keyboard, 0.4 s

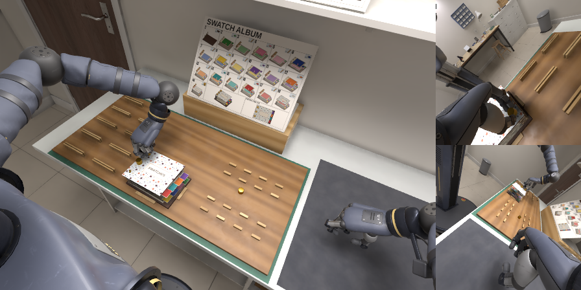R 350 633 233, 0 100 0, -88 0 48, 17, tips 17 24 107, 17 69 107, 6 43 74, -10 40 66, -21 39 60. L -220 655 534, 1 100 0, 72 -1 70, 12, tips 15 -33 124, 24 -60 125, 6 -59 125, -10 -43 56, -22 -42 51. Base. Camera 748, 3 76 65, 100 -3 0

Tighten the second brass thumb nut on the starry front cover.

L> f1 e28 x12
